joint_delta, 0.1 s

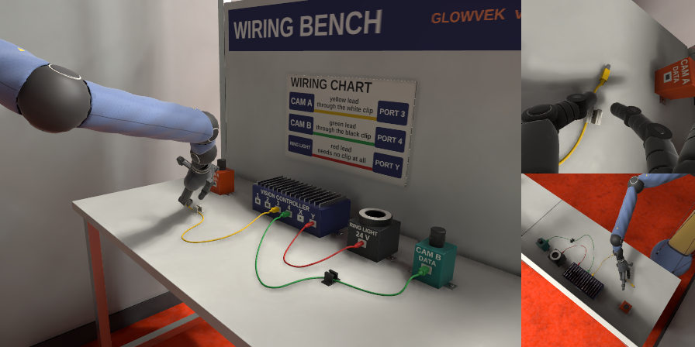R joints 51 48 -66 73 -50 12 87, 886 -299 56, 25 63 -73, 89 14 43, 76, tips 0 -28 177, 15 127 155, -15 15 178. Torso joints 930. Base. Camera 184 -1449 518, 63 73 -28, 76 -65 1

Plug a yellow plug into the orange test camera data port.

R550438453357409668431501t500499500i500501500m500500500 B500500500
